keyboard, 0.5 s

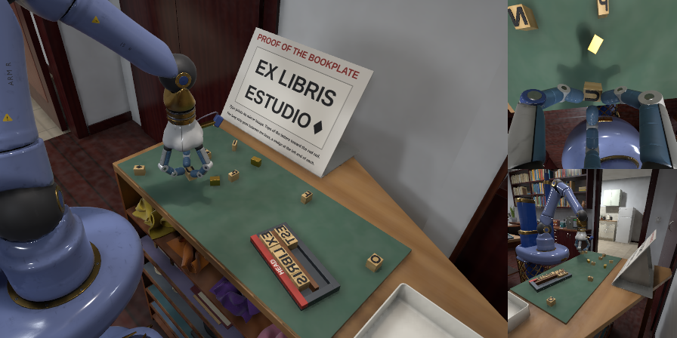R -139 564 689, -1 100 0, 11 0 -99, 21, tips 0 -22 133, 17 12 133, -11 6 129. Base. Camera 642, 2 62 78, 100 -4 0

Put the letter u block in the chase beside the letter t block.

> d114 s86 q39 x13 middle -1 0 1
